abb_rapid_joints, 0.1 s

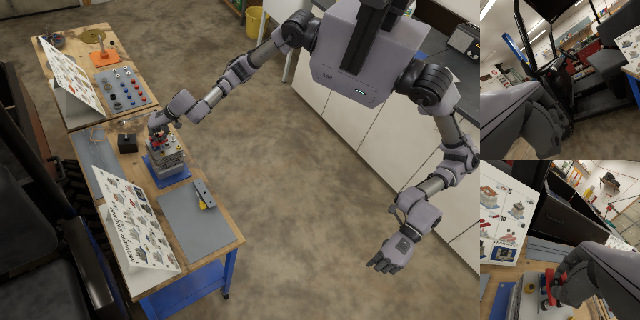R joints -5 38 99 5 -74 65, 429 -552 218, 0 0 -100, 56 -83 -1, 3, tips 14 34 124, 21 58 125, 5 45 63, -12 43 56, -28 40 51. L joints -25 42 124 23 -36 24, 436 359 280, 32 -14 -94, -94 9 -34, 0, tips 21 -44 80, 20 -47 125, 5 -44 74, -11 -40 66, -27 -37 60. Torso joints 676. Base. Camera 1036 167 1256, -55 -30 -78, -57 81 9
T_ROB_R: MoveAbsJ [-5.4,37.6,98.7,4.5,-74.4,65.2], vmax, fine, tool0;
T_ROB_R: g_MoveTo 2.9;
T_ROB_R: Set_thumb [14.5,33.9,123.6];
T_ROB_R: Set_index [21.4,58.1,125.1];
T_ROB_R: Set_middle [5.0,45.4,63.1];
T_ROB_R: Set_ring [-11.8,42.7,56.0];
T_ROB_R: Set_little [-27.7,40.0,51.3];
T_ROB_L: MoveAbsJ [-24.6,41.7,123.8,22.7,-36.0,24.3], vmax, fine, tool0;
T_ROB_L: g_MoveTo 0.0;
T_ROB_L: Set_thumb [21.1,-44.3,80.3];
T_ROB_L: Set_index [20.4,-47.4,124.6];
T_ROB_L: Set_middle [5.0,-43.5,74.1];
T_ROB_L: Set_ring [-11.3,-40.2,66.1];
T_ROB_L: Set_little [-26.9,-37.2,59.9];
Set_torso [675.9];
Set_base [0.0,0.0,0.0];

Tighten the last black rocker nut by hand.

T_ROB_R: MoveAbsJ [0.3,32.1,95.0,-3.0,-84.1,73.4], vmax, fine, tool0;
T_ROB_R: g_MoveTo 0.0;
T_ROB_R: Set_thumb [16.5,38.2,122.7];
T_ROB_R: Set_index [20.9,52.1,122.8];
T_ROB_R: Set_middle [5.0,44.6,63.8];
T_ROB_R: Set_ring [-11.7,42.7,56.9];
T_ROB_R: Set_little [-27.7,40.0,52.3];
T_ROB_L: MoveAbsJ [-24.6,41.8,123.8,22.9,-36.0,24.4], vmax, fine, tool0;
T_ROB_L: Set_thumb [21.1,-44.8,80.7];
T_ROB_L: Set_index [20.5,-47.3,125.0];
T_ROB_L: Set_middle [5.0,-43.5,74.0];
T_ROB_L: Set_ring [-11.3,-40.2,66.0];
T_ROB_L: Set_little [-27.0,-37.2,59.8];
Set_base [0.2,0.0,0.0];
